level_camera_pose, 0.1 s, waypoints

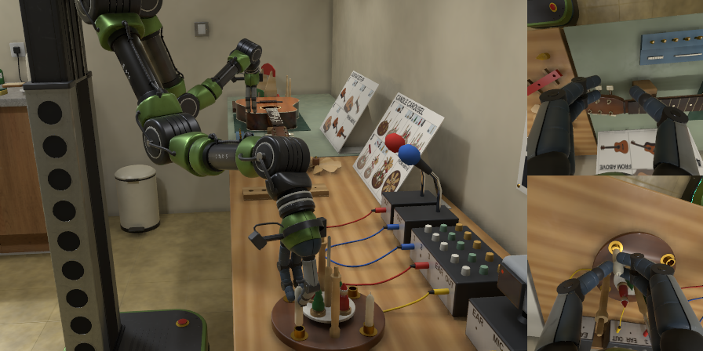R 52 476 795, 0 100 0, -39 0 92, 3, tips 0 -10 145, 12 10 146, -12 9 146. L -51 403 2078, 0 100 0, 11 0 99, 40, tips 0 29 146, 12 -28 147, -12 -28 147. Base. Camera 576, -1 31 95, 100 2 0
R513619449500600500461500592003t500500500i500500500m500500500 L487601770500600500511500599040t500500500i500500500m500500500 B500500500

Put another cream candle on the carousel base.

R513620448499600502461498592000t500506498i500494498m500496499 L487601770500600499510501599040t500501500i500500501m500500501
